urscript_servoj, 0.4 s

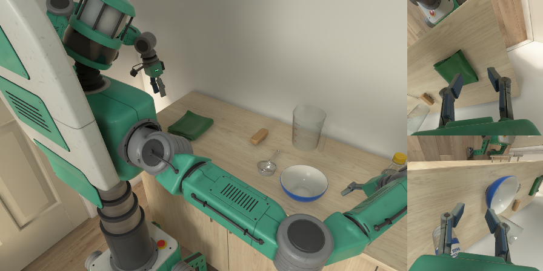R joints 139 101 45 79 -63 -92 -2, 354 -664 106, 16 56 -81, 21 78 59, 45. L joints 128 37 50 117 -64 -58 47, 439 190 159, 1 -14 -99, 26 96 -13, 50. Torso joints 209. Base. Camera -370 -771 837, 60 54 -60, 63 -77 -7
servoj([2.4220, 1.7562, 0.7783, 1.3842, -1.0922, -1.6136, -0.0291]) # right
rq_move(157) # right
servoj([2.2402, 0.6510, 0.8739, 2.0385, -1.1240, -1.0068, 0.8234]) # left
rq_move(144) # left
set_torso([0.209])
set_base([0.000, 0.000, 0.0000])

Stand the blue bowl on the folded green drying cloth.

servoj([2.4121, 1.7781, 0.7918, 1.4870, -1.1057, -1.5759, 0.0482]) # right
servoj([2.2406, 0.6509, 0.8741, 2.0382, -1.1219, -1.0084, 0.8238]) # left
set_base([0.000, 0.000, 0.0003])
